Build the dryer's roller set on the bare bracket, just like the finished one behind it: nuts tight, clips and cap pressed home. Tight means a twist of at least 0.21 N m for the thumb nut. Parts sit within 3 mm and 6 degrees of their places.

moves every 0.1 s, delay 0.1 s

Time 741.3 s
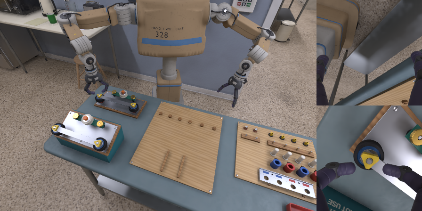C545 R413670443500600500592500539038t500472630i500527631e386583483 L610683447476597491537500407126t500575646i500426647e658609495

R501499501499483500500
R500499501500483500500
R500500501500484500500
R501500501500484500500
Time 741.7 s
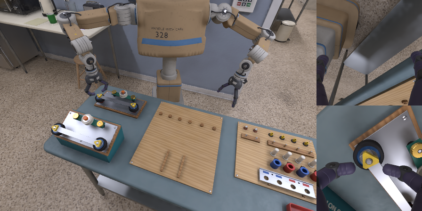C545 R413671443500600500579500561038t500472630i500527631e385583484 L611683447476597491537500407126t500575646i500426647e658609495

R500499501500483500500
R500499501500483500500
R500500501500483500500
R500500500500483500500
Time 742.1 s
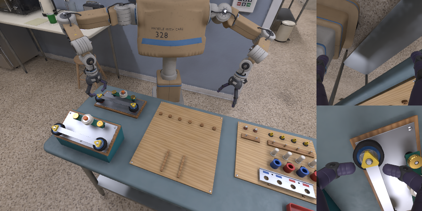C545 R413671443500600500563500578038t500472630i500527631e386583483 L611683447476597491537500407126t500575646i500426647e658609495

R500499500500483500500
R500499500500483500500
R500500501500484500500
R500500501500483500500
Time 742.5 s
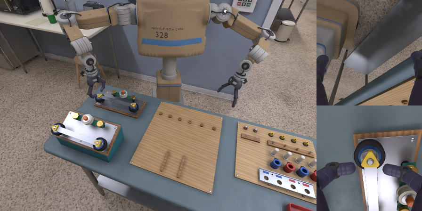C545 R413671442500600500538500593038t500472630i500527631e386583483 L611683447476597491537500407126t500575646i500426647e658609495

R500500501500483500500
R500501500499483500500
R500501500499484500500
R500501501500484500500
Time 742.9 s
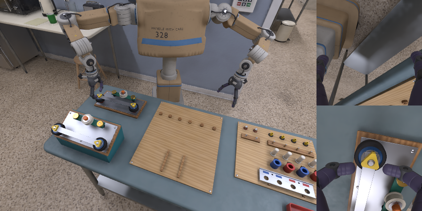C545 R413672442500600500516500599038t500472630i500527631e386584483 L611683447476597491537500407126t500575646i500426647e658609495

R500502501500484500500e501497497
R500503501500486500500
R500503501500489500500
R499503502500492500500
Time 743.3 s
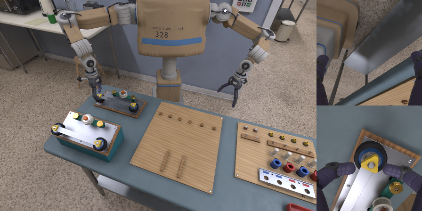C545 R413674442500600500493500600038t500472630i500527631e386583482 L611683447476597491537500407126t500575646i500426647e658608495

hold
R500500501
hold
hold
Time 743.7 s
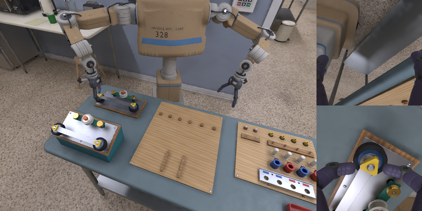C545 R413675442500600500491500600038t500472630i500527631e386584482 L611683447476597491537500407126t500575646i500426647e658608495

R501499502t500506500i500495500
hold
Ri500495500
Rt500502500i500495500
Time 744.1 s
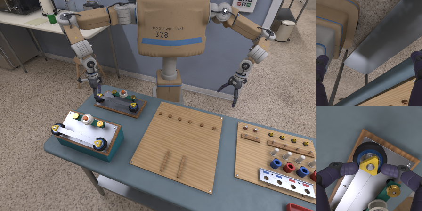C545 R413675442500600500491500600028t500478630i500523631e386584482 L611683447476597491537500407126t500575646i500426647e658608495

Rt500501500i500495500
Rt500502500i500495500
Rt500503500i500495500
Rt500504500i500495500
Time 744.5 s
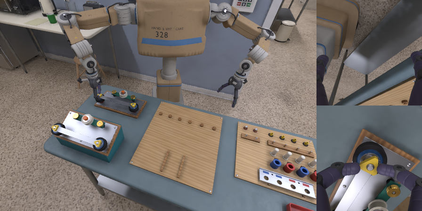C545 R413675442500600500491500600021t500480631i500518631e386584482 L611683447476597491537500407126t500575646i500426647e658608495

Rt500500499i500498499
Rt500501498i500496498
hold
Rt500503499i500496498
hold
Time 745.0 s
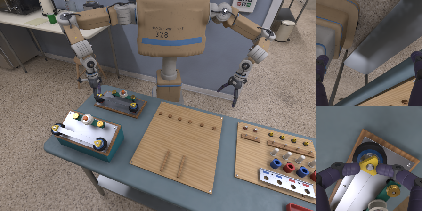C545 R413675442500600500491500600021t500479630i500517631e386584482 L611683447476597491537500407126t500575646i500426647e658608495

hold
hold
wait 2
R501499501500503500500
R501499501500507500500
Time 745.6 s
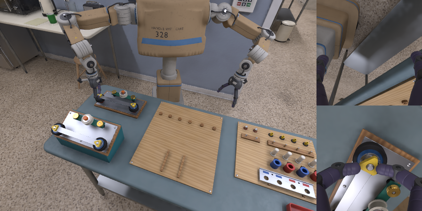C545 R413675442500600500493500600021t500480630i500517631e386584482 L611683447476597491537500407126t500575646i500426647e658608495

R501499501500511500500
R500499501500514500500
R500499501500514500500
R500499501500514500500
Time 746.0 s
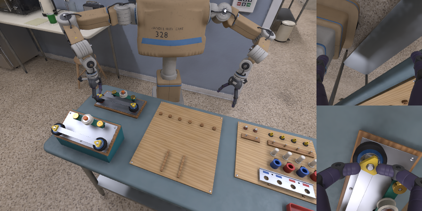C545 R413675442500600500512500599021t500480630i500517631e386584482 L611683447476597491537500407126t500575646i500426647e658608495

R500499502499514500500
R500499502499513500500
R501499501500510500500
R501499501500508500500
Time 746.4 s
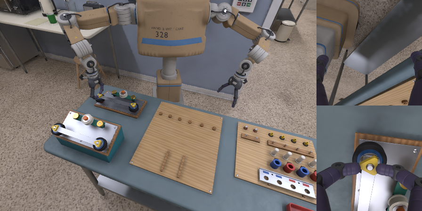C545 R413675442500600500533500595021t500480630i500517631e386584483 L610683447476597491537500407126t500575646i500426647e658608495

hold
R501499501500501500500
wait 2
Rt500501499i500498499
Rt500501500i500499500
Rt500498500i500502500
Rt500495500i500505500
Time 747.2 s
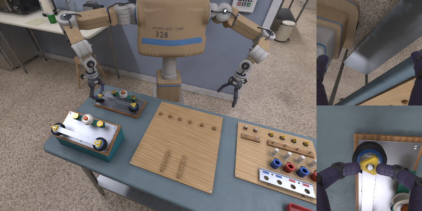C545 R413675442500600500535500594021t500479630i500517631e386584483 L610683447476597491537500407126t500575646i500426647e658608495

Rt500490501i500511500
Rt500494500i500509500
hold
hold
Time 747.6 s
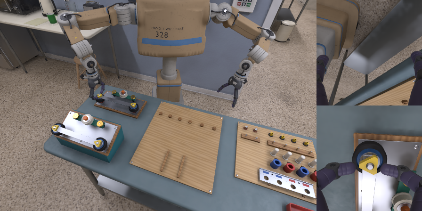C545 R413675442500600500535500594038t500471631i500526631e386584483 L611683447476597491537500407126t500575646i500426647e658608495

hold
hold
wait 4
R500499502499500497500
R500499502498500494500
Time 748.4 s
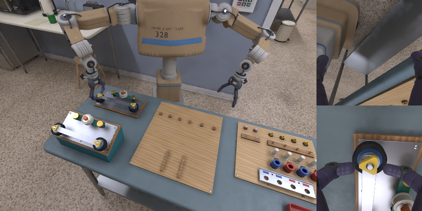C545 R413675442502600499535500594039t500472630i500528631e385584484 L611683447476597491537500407126t500575646i500426647e658608495

R500498501497499491500
R501498501496499489500
R501499501495499486500
R501499501494499484500
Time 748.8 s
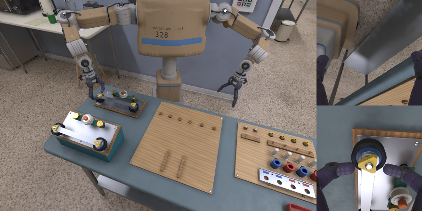C545 R414675442521597493533499594039t500472630i500528631e383584492 L611683447476597491537500407126t500575646i500426647e658608495

R500498500494499484500
R500498500494499484500
R500498501494500484500
R500499502495500484500
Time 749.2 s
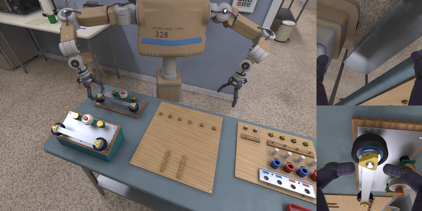C545 R415674442544589485532500595039t500472630i500528631e381584500 L610683447476597491537500407126t500575646i500426647e658608495

R500499501495500484500
R500498501494501484500
R499499501494501484500
R499499501494500484500
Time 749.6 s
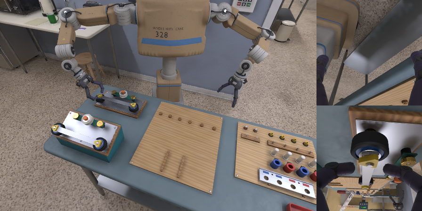C545 R415674441564574478533500595039t500472630i500528631e381585502 L610683447476597491537500407126t500575646i500426647e658608495

R500499501494500484500
R500499501495501484500
R501499500494501484500
R501499500494500484500
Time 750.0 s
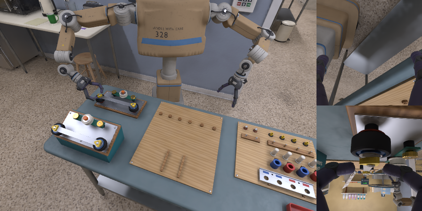C545 R415674441577557473533500594039t500472630i500528631e381588499 L610683447476597491537500407126t500575646i500426647e658608495

R500499501494500484500
R501499501495500485500
R503499502495500486500
R503499502495501487500
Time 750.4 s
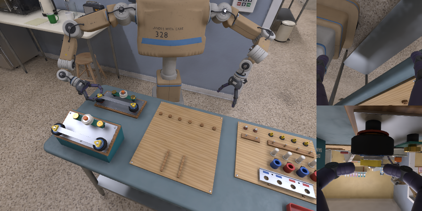C545 R416674441588537471531500595039t500472630i500528631e384600496 L610683447477597491537500407126t500575646i500426647e658608495

R501500502496501489500e513538505
R501500501497501491500
R501500501
R501499500500501498500
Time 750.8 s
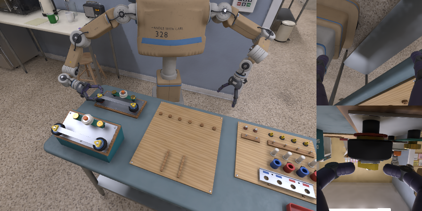C545 R416674442592525469532500595039t500472630i500528631e388612498 L610683447477597491537500407126t500575646i500426647e658608495

R501498500500501499500
hold
hold
R501500500
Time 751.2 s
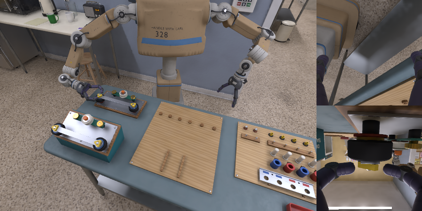C545 R416674441592524469532499595039t500472630i500528631e389612498 L610683447477597491537500407126t500575646i500426647e658608495

R502501500
R502501501
hold
R500499501
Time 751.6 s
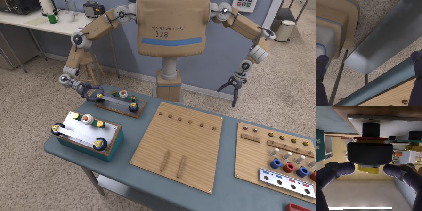C545 R416675441592524469532499595039t500472630i500528631e389613498 L610683447476597491537500407126t500575646i500426647e658608495

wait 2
Rt500506500i500495500
hold
Ri500495500
Rt500502500i500495500
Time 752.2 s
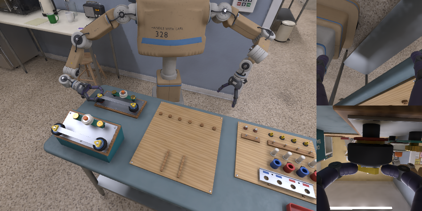C545 R416675441592524469533499595029t500477630i500523631e389613498 L610683447477597491537500407126t500575646i500426647e658608495

Rt500502500i500495500
Ri500495500
Rt500498500i500495500
Rt500500499i500498499
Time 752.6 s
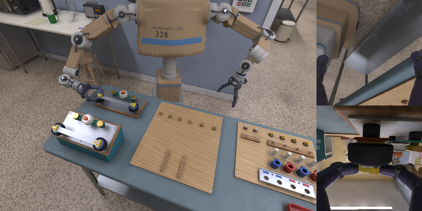C545 R416675441592524469532499595024t500477630i500518631e389613498 L610683447477597491537500407126t500575646i500426647e658608495

Rt500502498i500496497
Ri500496498
Rt500503499
hold
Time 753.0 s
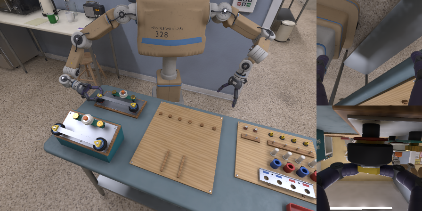C545 R416675441592524469533499595021t500479629i500517630e389613498 L611683447476597491537500407126t500575646i500426647e658608495

Ri500496498
Rt500502500i500495498
hold
hold
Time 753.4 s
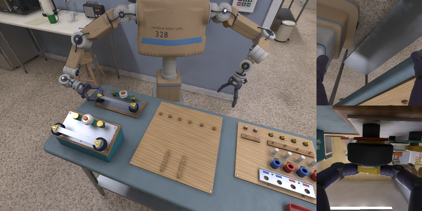C545 R416675441592524469533499595020t500480630i500517630e389613498 L610683447476597491537500407126t500575646i500426647e658608495

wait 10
R500498501
R500497501
R500496501
R500496501
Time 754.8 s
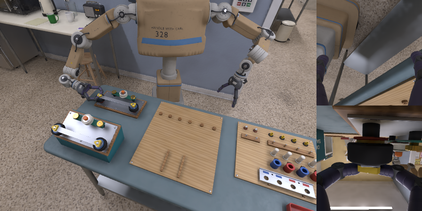C545 R416674441592524468533499595020t500480630i500517631e389612498 L610683447476597491537500407126t500575646i500426647e658608495

hold
hold
R500498501
hold
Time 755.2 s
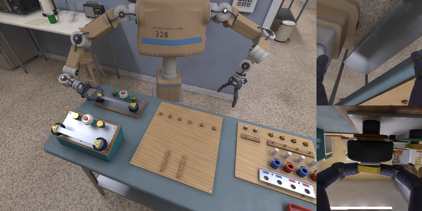C545 R416674441592524468533499595020t500480630i500517631e389612498 L610683447476597491537500407126t500575646i500426647e658608495

hold
R500499501
R500500501
R500501500
R500501500
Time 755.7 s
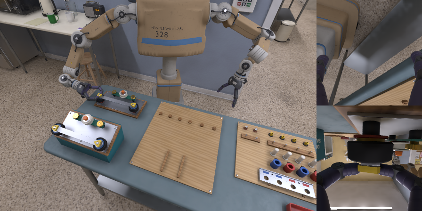C545 R416674441592524469532499595020t500480630i500517631e389613498 L611683448476597491537500407126t500575646i500426647e658608495

hold
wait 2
Ri500498499
Rt500499500i500499500
Rt500498500i500502500
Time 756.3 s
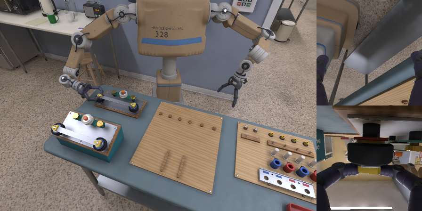C545 R416675441592524469533499595020t500480630i500517631e389613498 L611683447476597491537500407126t500575646i500426647e658608495

Rt500495501i500504500
Rt500493500i500508499
Rt500496500i500508499
Ri500505500
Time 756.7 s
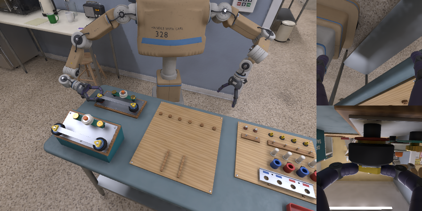C545 R416675441592524469533499595032t500474630i500523631e389613498 L610683447476597491537500407126t500575646i500426647e658608495

hold
hold
Ri500499500
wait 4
R501499501500502500500
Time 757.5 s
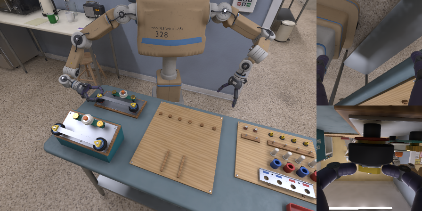C545 R416675441592524469533499595035t500474630i500525631e389613498 L610683447477597491537500407126t500575646i500426647e658608495

R500499502500504500500
R500498503500506500500
R499498502500509500500
R500499501500508500500
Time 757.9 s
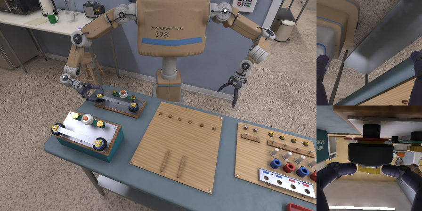C545 R416675441588524460541499591035t500474630i500525631e388611502 L610683447476597491537500407126t500575646i500426647e658608495

R500499501499505500500
hold
hold
Rt500505500i500495500
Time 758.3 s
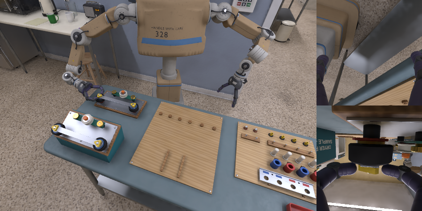C545 R415675441587524456545500589035t500474630i500525631e387611504 L610683447477597491537500407126t500575646i500426647e658608495

R501498502
Ri500495500
Rt500498500i500495500
Ri500495500
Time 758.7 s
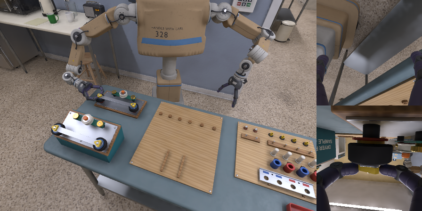C545 R415675441587524456545500589026t500478630i500520631e387611504 L610683447477597491537500407126t500575646i500426647e658608495

Ri500495500
R501499501t500502499i500499499
Rt500504499i500497498
hold
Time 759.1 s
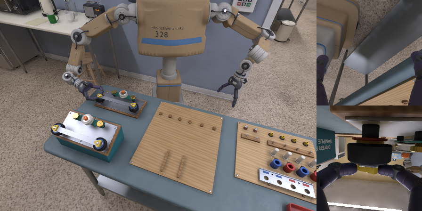C545 R416675441587524456545500589025t500476630i500518631e387611504 L610683448477597491537500407126t500575646i500426647e658608495

Rt500504499i500495498
hold
hold
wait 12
R500497501
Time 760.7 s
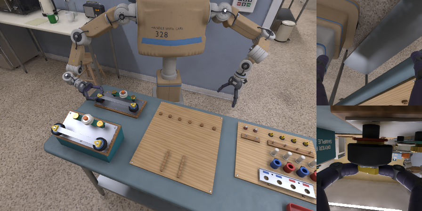C545 R415675441587524456545500589023t500478630i500517630e387611504 L610683447477597491537500407126t500575646i500426647e658608495

R501496501
R501495501
R500495501
R500494501
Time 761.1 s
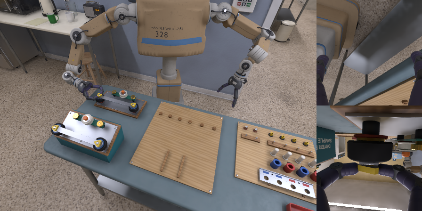C545 R415674441587524456545500589023t500478630i500517630e387609504 L610683447477597491537500407126t500575646i500426647e658608495

R501493501
R501493502
R501493502
hold
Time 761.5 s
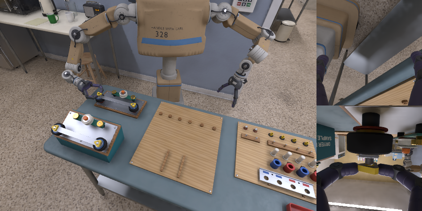C545 R416671441587524456545500589023t500478630i500517630e385607504 L610683447477597491537500407126t500575646i500426647e658608495

hold
R501498501
hold
Le501504499
R501496501503501498500
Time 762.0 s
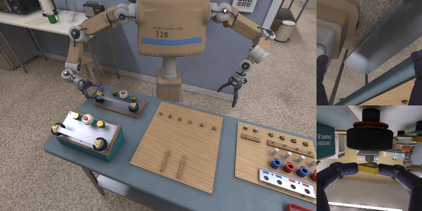C545 R416671441587524456545500589023t500478630i500517630e385607505 L610683447476597491537500407126t500575646i500426647e658609495

R500492501505502496500
R500489502507503495500
R501488502510504493500
R501487501512505491500
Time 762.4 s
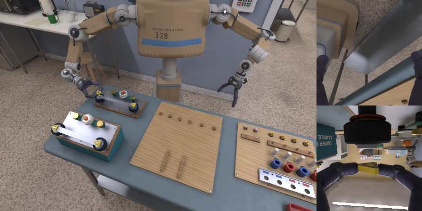C545 R416667441586522455549486586023t500478630i500517630e384604506 L610683447476597491537500407126t500575646i500426647e658609495

R500488501513505490500
R500490501514505490500
R501492501514505490500
R501493501513505490500
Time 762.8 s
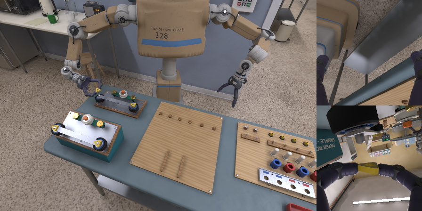C545 R416663441586519452551461576023t500478630i500517630e383603508 L610683447476597491537500407126t500575646i500426647e658609495

R500494501513505490500
R500494501513505489500
R500494501513505489500
R501495501513504490500
